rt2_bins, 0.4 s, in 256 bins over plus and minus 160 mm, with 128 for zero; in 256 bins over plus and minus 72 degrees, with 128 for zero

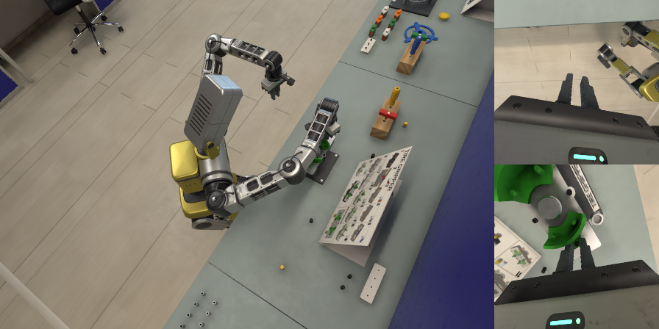R 537 9 128, 0 0 -100, -43 90 0, 14. L 375 241 197, -1 0 -100, -86 -51 0, 16. Base. Camera 210 -689 1316, -2 48 -88, 97 -19 -13

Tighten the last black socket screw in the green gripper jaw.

0 128 128 128 128 128 108 254 128 128 128 128 128 128 218 128 128 128
